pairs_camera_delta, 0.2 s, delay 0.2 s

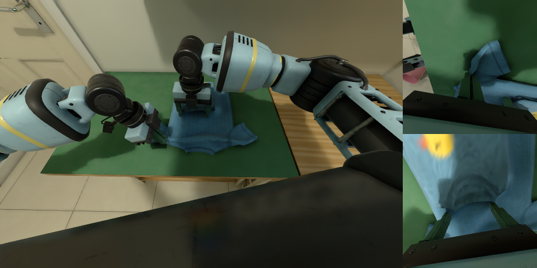R -28 -77 502, 0 52 85, 100 5 -3, 90. L -130 18 455, 35 49 80, 4 -86 51, 3. Base. Camera 430, 0 -52 -85

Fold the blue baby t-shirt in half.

R: position x=+0 y=-6 z=+5 | L: position x=-1 y=+9 z=-4 rotation rx=-0.1 ry=+0.0 rz=+0.0 grip=-2
